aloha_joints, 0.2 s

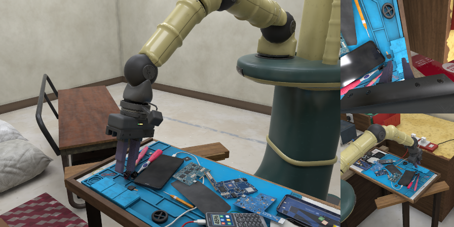R joints -41 68 -6 62 15 33 73, 604 447 69, 21 23 -95, 68 67 31, 25. Torso joints 655. Camera 555 1034 419, -9 -93 -35, -100 10 -1
[-0.719, 1.191, -0.104, 1.086, 0.268, 0.567, 1.277, 0.23, 0.655]

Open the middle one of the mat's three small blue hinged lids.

[-0.712, 1.219, -0.101, 1.064, 0.268, 0.563, 1.272, 0.23, 0.655]
